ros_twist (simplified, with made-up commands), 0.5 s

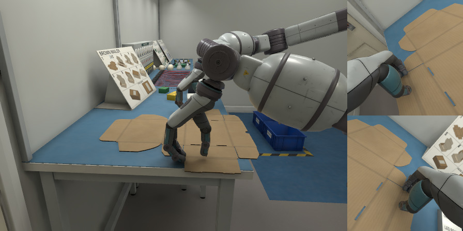R 855 -170 27, -22 0 -98, 98 -1 -22, 40, tips 22 28 154, 30 88 155, 6 89 155. L 858 241 26, -22 0 -98, -98 -1 22, 40, tips 21 -28 154, 30 -87 154, 6 -89 155. Base. Camera 870 829 332, 6 -94 -32, -100 -7 0

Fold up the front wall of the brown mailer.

right_twist: {linear: {x: -0.014, y: 0.013, z: 0.054}, angular: {x: 0.03, y: -0.13, z: 0.00}}
right_gripper: {position: 0.040}
right_thumb: {thumb_x: 0.000, thumb_y: 0.000, thumb_z: 0.000}
right_index: {index_x: 0.000, index_y: 0.000, index_z: 0.000}
right_middle: {middle_x: 0.000, middle_y: 0.000, middle_z: 0.000}
left_twist: {linear: {x: 0.006, y: -0.024, z: 0.044}, angular: {x: -0.02, y: -0.04, z: -0.12}}
left_gripper: {position: 0.043}
left_thumb: {thumb_x: 0.000, thumb_y: 0.000, thumb_z: 0.000}
left_index: {index_x: -0.001, index_y: -0.004, index_z: 0.001}
left_middle: {middle_x: 0.000, middle_y: 0.000, middle_z: 0.000}
cmd_vel: {linear: {x: 0.000, y: 0.000}, angular: {z: 0.000}}
